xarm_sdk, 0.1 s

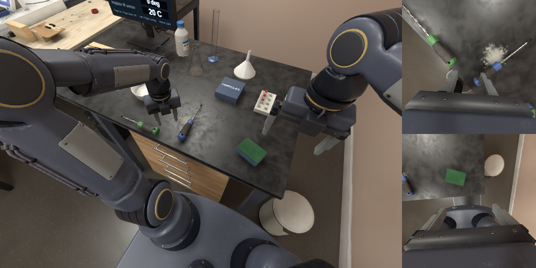R 319 -61 254, 0 0 -100, 0 -100 0, 110. L 338 328 84, 0 0 -100, 73 -69 0, 52. Camera 35 33 593, 49 25 -83, 45 -89 0
right.set_servo_cartesian([319.4, -60.6, 254.2, 180.0, 0.1, 0.0])
right.set_gripper_position(850)
left.set_servo_cartesian([337.7, 327.8, 84.3, 179.9, 0.2, 46.7])
left.set_gripper_position(404)

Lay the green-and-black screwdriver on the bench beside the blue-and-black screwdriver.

right.set_servo_cartesian([319.3, -60.7, 254.2, 180.0, 0.1, 0.0])
left.set_servo_cartesian([330.8, 348.6, 81.9, 180.3, 0.0, 56.4])
left.set_gripper_position(439)
